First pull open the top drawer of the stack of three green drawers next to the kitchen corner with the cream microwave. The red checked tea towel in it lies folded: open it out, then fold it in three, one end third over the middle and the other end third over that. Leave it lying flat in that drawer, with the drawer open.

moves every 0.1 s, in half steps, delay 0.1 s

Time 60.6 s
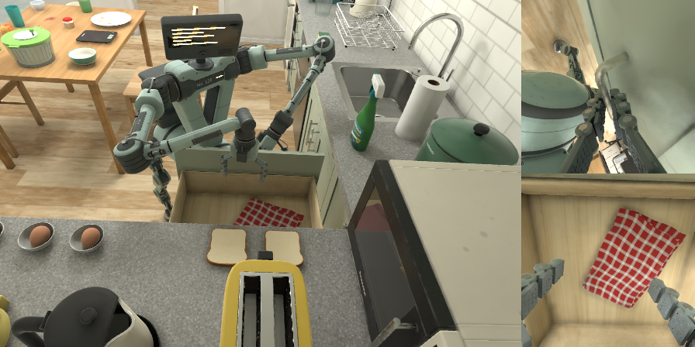C545 R501700443500600500598500480116e421659421 L507733491449581470500465406009e578638569

hold
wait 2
R502500500500500500483 L500500500500500500513
R510506501500494500500
R522512501500486500466
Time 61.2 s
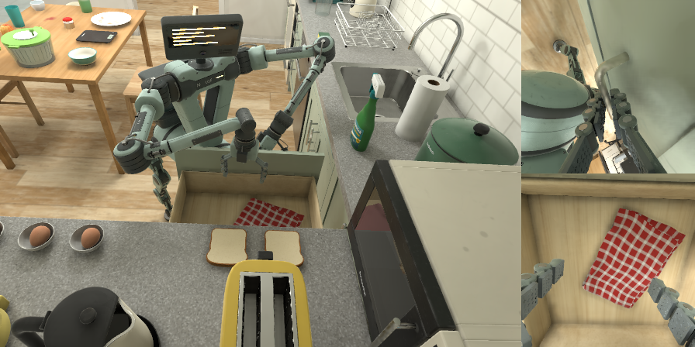C545 R501700442500600500598500481116e421659421 L507733491449581470500465406009e578638569

R540520500500476500500
R554526498500470500460 L500502500
R560532497500466500460 L500506502502502500500
R561532499500464500460 L503506504502502498500e502508502
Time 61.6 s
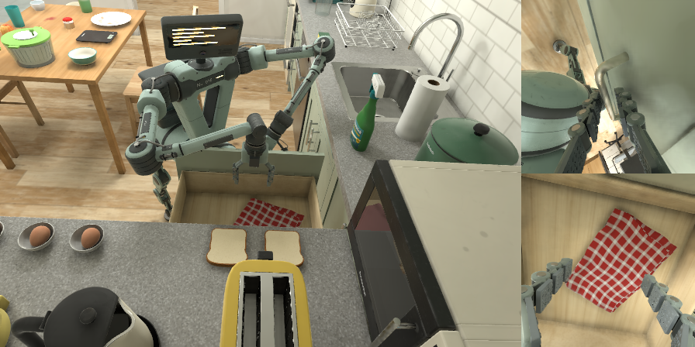C545 R511705442500600501600500500093e429661422 L507733491449581470500465406022e578638569

R561530499500464498463 L509494507502500498500
R563530499500464498461 L516476510
R563530499498464498500 L520454511
R563530499498464498486 L520438513
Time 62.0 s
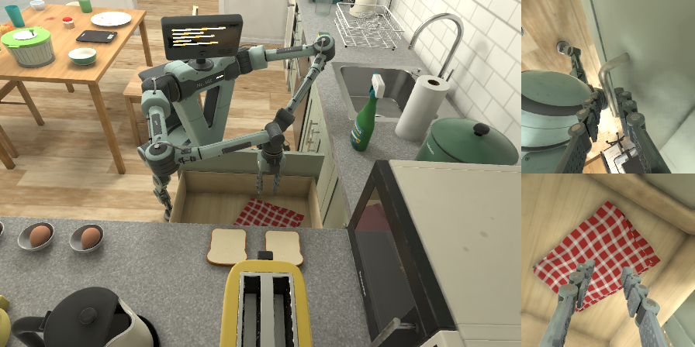C545 R524712442499600501596501527035e441664424 L509730493450582471499466406022e579638572

R563534499498464498500 L515418508
R561540499497464496500 L508406503e492466542
R561550499493466493500 L508404501502502498500e488464532
R561560499491466491500 L514410498501504494503e485464520
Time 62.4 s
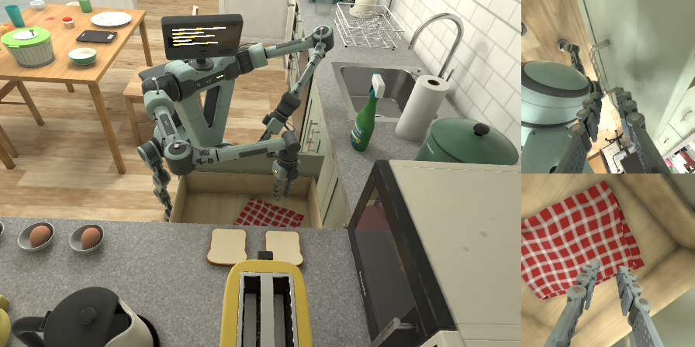C545 R538720442500600499585500552028e453666428 L512711494450582471499466406022e578633583

R561564499490466489500 L531430493502508486500
R556562498490470489500 L547448489503514477500
R546548499491478491500 L559458487504516473500
R530534500493484495500 L565464487506516471505
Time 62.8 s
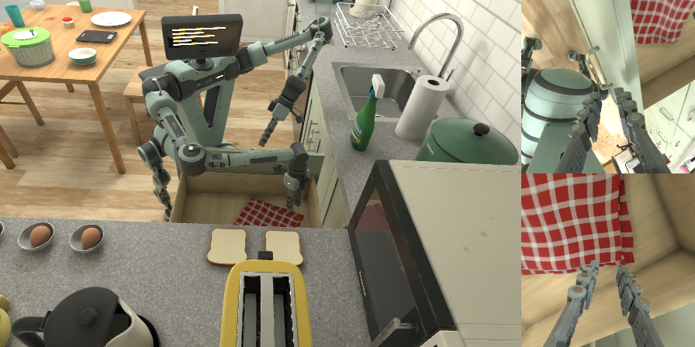C545 R551734442507599493570500572028e463672434 L522696492462589477485469406025e574624585

R514516500 L565466487506516469500
R504504499497498496500 L566466484503516467500e479462479
L567466486504516469500e479464481
R500500500 L563468487504516469500e481470481
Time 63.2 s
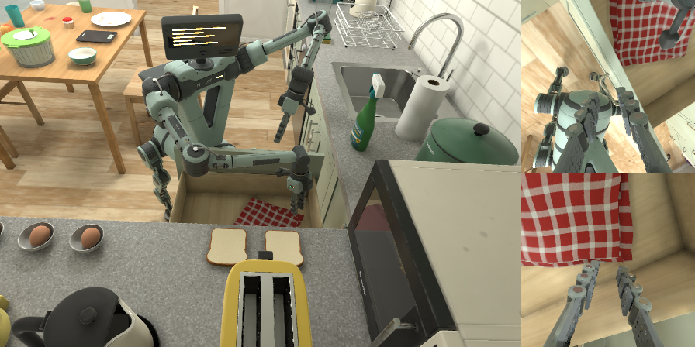C545 R553736441510599491567500574028e464673435 L535689490478596483470476408027e571618582

L547476489504512475500e486478484
L531484493504508483500e490486489
L516492498501504492500e495492497
L506498499
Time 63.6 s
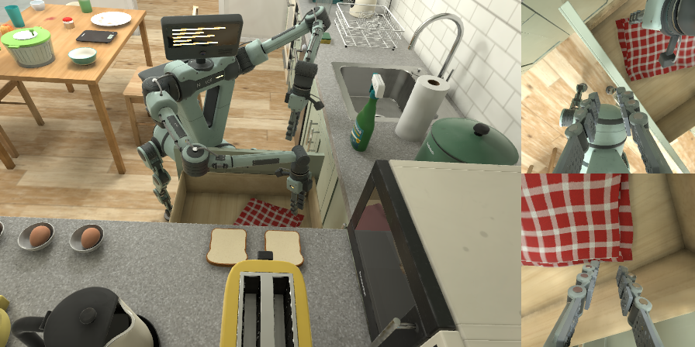C545 R553736442510599491567500574028e463673435 L544684488492599486459484410027e568613579

hold
hold
R500516500
R500534500502498500500
R500552500
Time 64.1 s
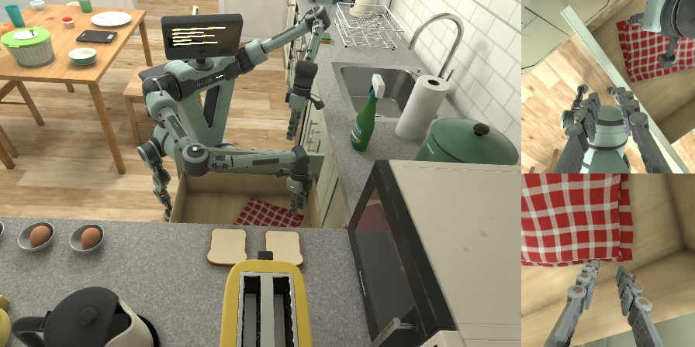C545 R553737441510599491567500574028e463674435 L544684488492599486459484410027e568613579

R500560500
R500554500
R500542500500500500500
R500528498
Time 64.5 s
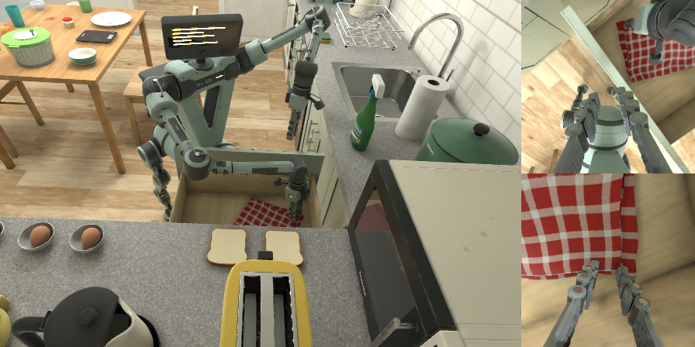C545 R553749442510599492566500575028e463679436 L544684488492599486459484410027e568613579

R500518500
R500508500
hold
hold
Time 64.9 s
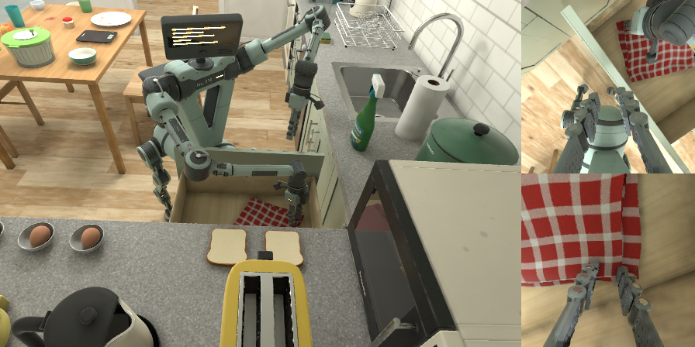C545 R553753441510599492566500575028e464681437 L544684488492599486459484410027e568613579

R500508498
R500508498500500500490
R500510500500500500490
R500510500500500500490
R498512498
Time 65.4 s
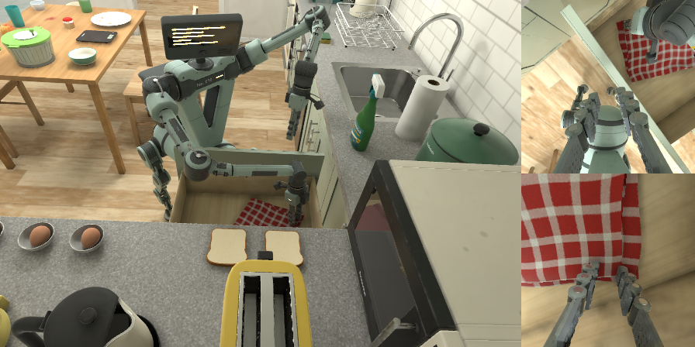C545 R554753441510599492566500575020e464681437 L544684488492599486459484410027e568613579

R498512498500500502490
R498514500500500502491
R498514500500500500491
R498514498500500500491
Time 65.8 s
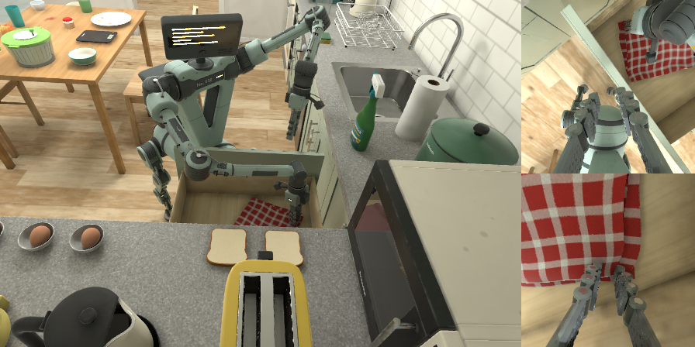C545 R554753442510599492566500575018e464681437 L544684488492599486459484410027e568613579

R498514498500500500493
R498512500500500500494
R498512500500500502494
R498512500500500502495
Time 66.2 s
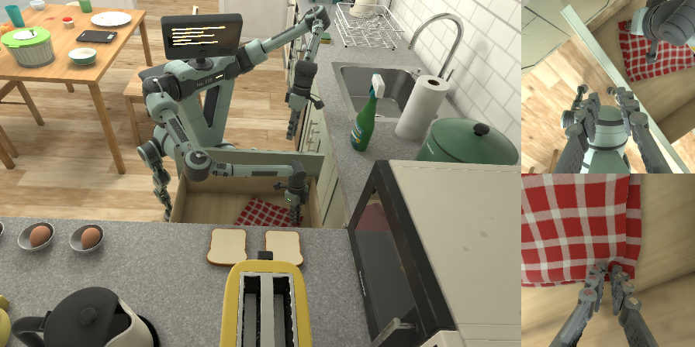C545 R553753441510599492566500575002e464681437 L544684488492599486459484410027e568613579

R500512500
hold
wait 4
R494500499
R486488498
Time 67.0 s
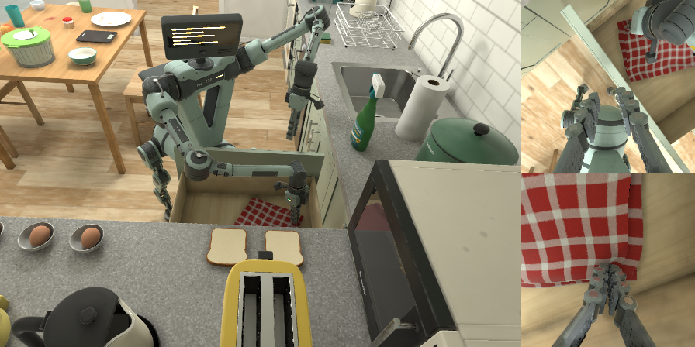C545 R553753441509599492566500575001e464681437 L544684488492599486459484410027e568613579

R475468496500504500500
R465448495502508500500
R452444493505518503500 L501500494
R442450490507526505500 L504504483502500498500
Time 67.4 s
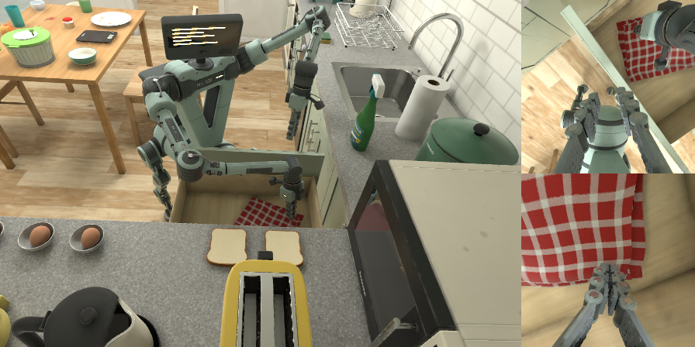C545 R545744440508599492571499570000e456677431 L545684488492599486459484410027e568613579

R460470492505518505500 L504504485
hold
hold
hold
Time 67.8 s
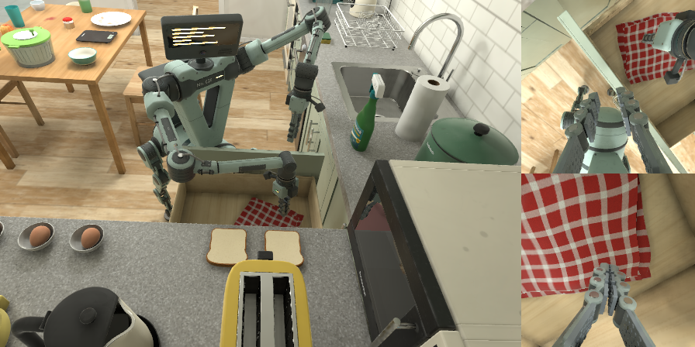C545 R540740439506600494577500564000e453675429 L545684486493599487459485410027e568613576

R506504501498498498536
R515508504495494497500
R527514506493488493500
R537520505490484489500
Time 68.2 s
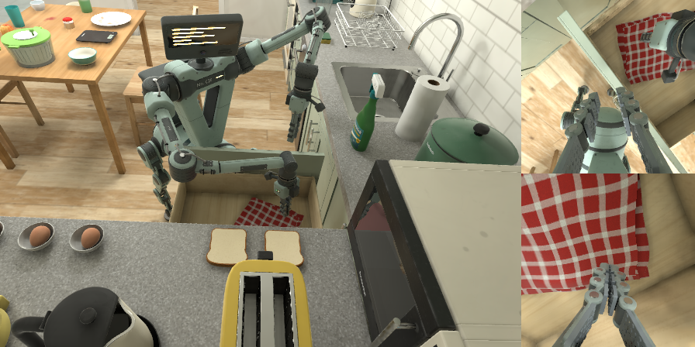C545 R543741440508599492575500567000e454676430 L545684486493599487459485410027e568613576

R539526506490484489500
R537532507491486493500
R527538504
R514538502498498498500
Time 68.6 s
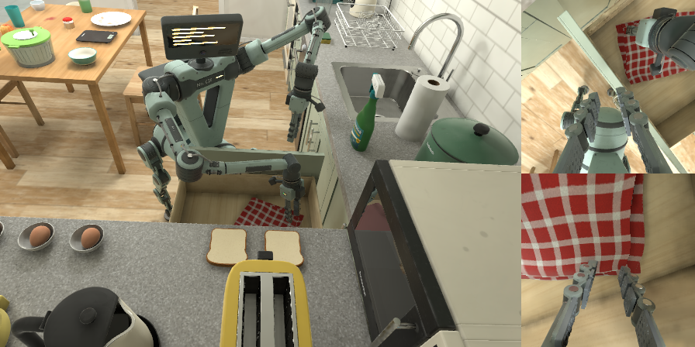C545 R551749441514598486567501575036e459679433 L545684486493599487459485410027e568613576

R504530501
R500520502
hold
R500506500
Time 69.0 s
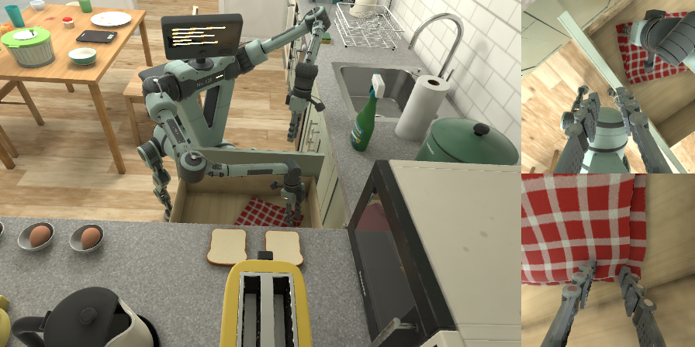C545 R552753441515598486567500575036e460681434 L545684486493599487459485410027e568613576

hold
hold
hold
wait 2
R500508500500500500490
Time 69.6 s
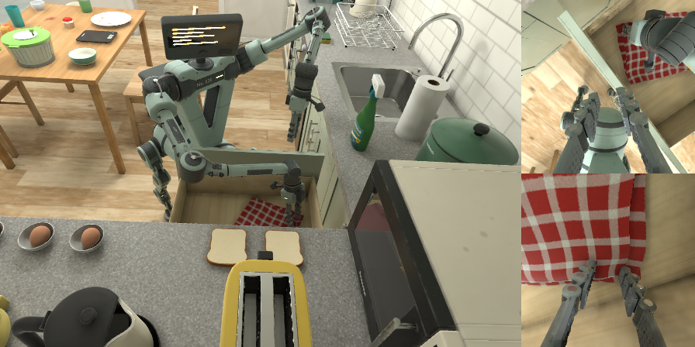C545 R552753441515598486567500575036e460681434 L545684486493599487459485410027e568613576

R500510500500500500490
R500510500500500500490
hold
R498510498500500500490
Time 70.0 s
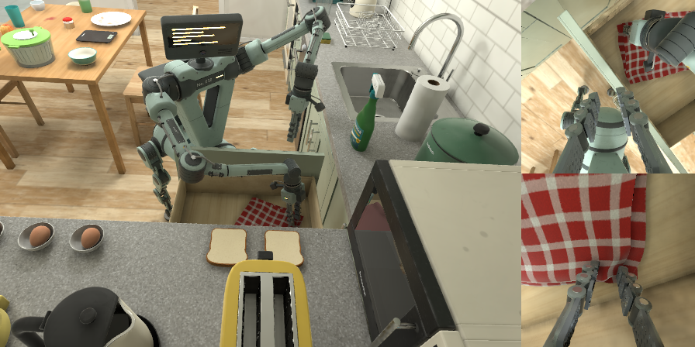C545 R552753441516598486566500575027e460681434 L545684486493599487459485410027e568613576

R498510498500500502505
R498510498500500502492
hold
hold
R498512498
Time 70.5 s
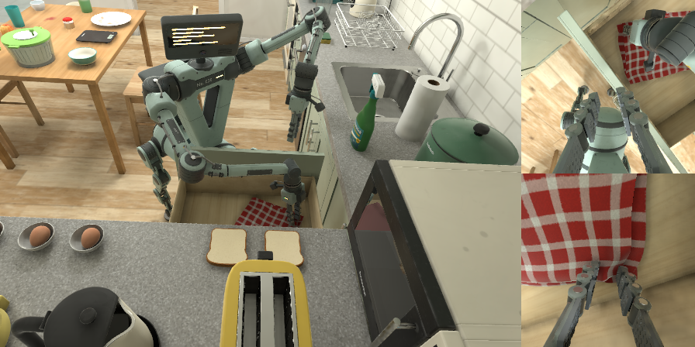C545 R552753441516598487566500575027e460681434 L545684486493599487459485410027e568613576

hold
hold
R496512499500500502490
R496512499500500502490
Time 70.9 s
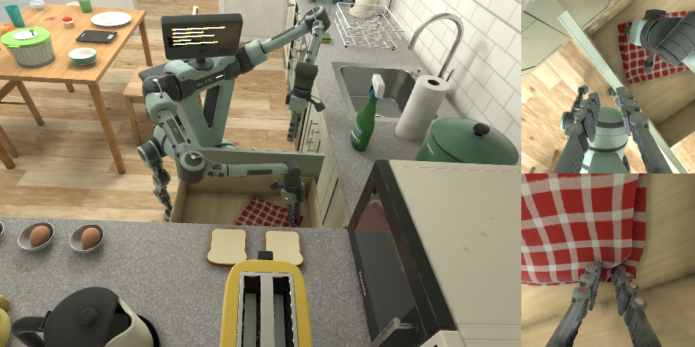C545 R553753441516598487566499575020e460681434 L545684486493599487459485410027e568613576

hold
hold
R496512499498502502494
R496512499498502502494
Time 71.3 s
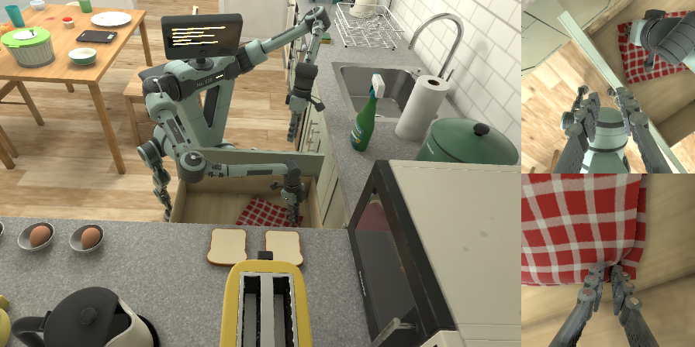C545 R552753441516598487566499575012e460681434 L545684486493599487459485410027e568613576

R496512499500500502494
hold
R495512497500500502495
hold
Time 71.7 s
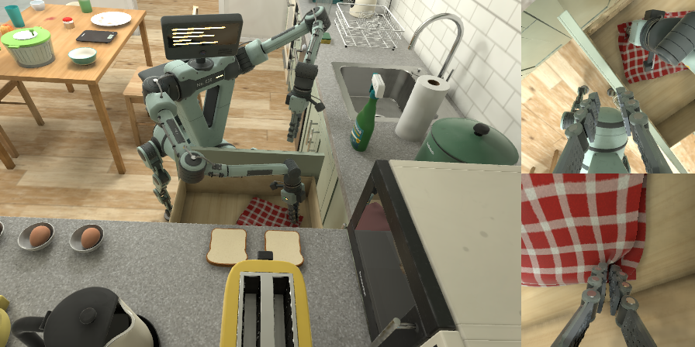C545 R552753441516598487566499575005e460681434 L545684486493599487459485410027e568613576

hold
hold
R498512498500500500490
hold
hold
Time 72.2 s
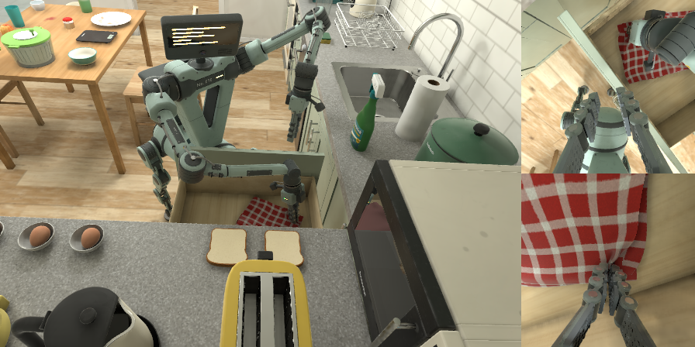C545 R552753441517598487566499575002e460681434 L545684486493599487459485410027e568613576

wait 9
R492500499501502504500
R486488498503502508500
R477468495508504511500
R467450493510508513500
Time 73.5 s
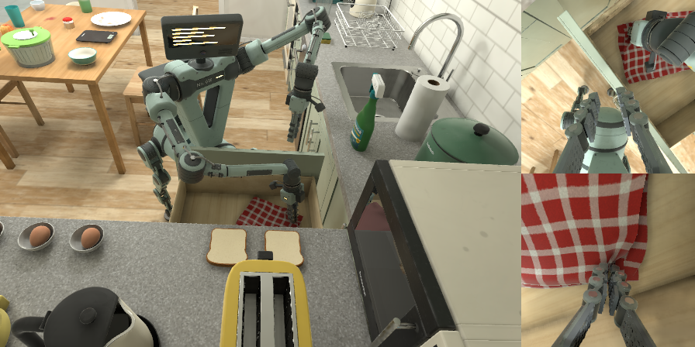C545 R551752441514598488567500575002e459681434 L545684486493599487459485410027e568613576

R452444491510518511500 L501500494
R440446490509526509500 L504502485502500500500
R434450487509532509500 L511508462506500497500
R432452488509534509500 L517512439509500495500
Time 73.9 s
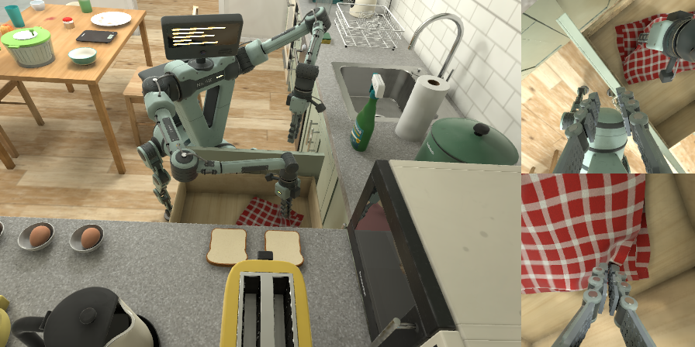C545 R541741439506600493575500566002e453675430 L546684484493599487459486410027e568613575

R432458490509536509500 L525514420511500494500
R432466490509536507500 L528516411511500494500e470512393
R430484490505536505500 L526526413509500493500e467518398
R430500490502536502500 L523538422507500491500e471526411
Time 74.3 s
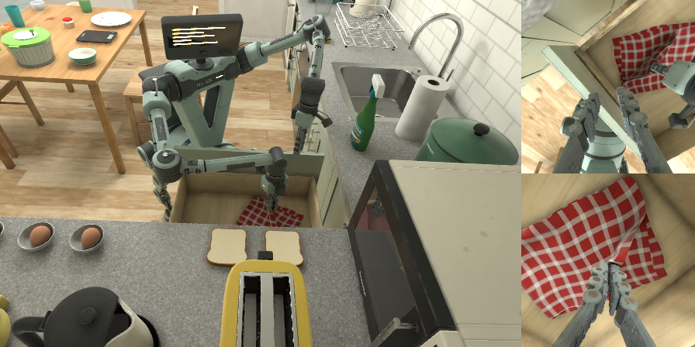C545 R526732437500600499590500544002e442672425 L551687468497600496458495409027e563615554

R432510492502536502500 L518560441503500490500e480530434
R432512492502536502500 L512580456496500488500e489532455
R432512492500536502500 L509592466494500489500e495534466
R436512491500534502500 L508596471494500489500
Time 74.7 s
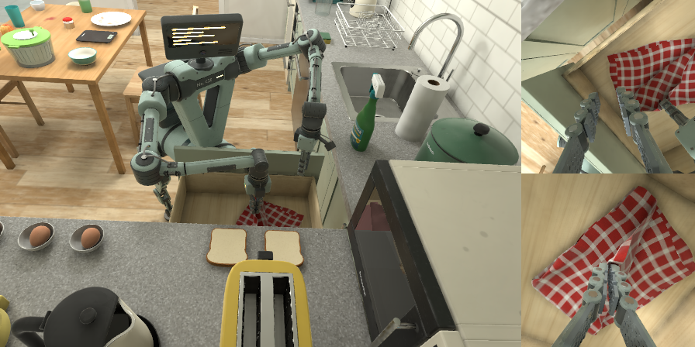C545 R511733435499600500598500518002e427673422 L554700454503600499458501409027e558622538

R450510493500526502500 L506596471492500487500
R467508497500518502500 L506598471492500487500
R486502498 L506594473492500489500
R496500499500502500500 L506588475495500491500e498556472
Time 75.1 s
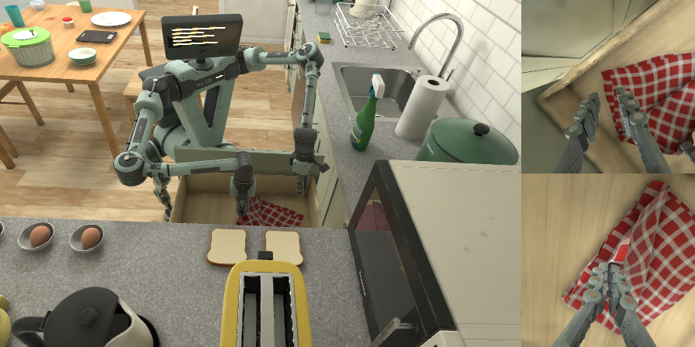C545 R499735434499600500600501497002e416673422 L556723447513599495458501409027e557634528

L505568479495500493500
L502546486495500495500
L501522496
L500508500
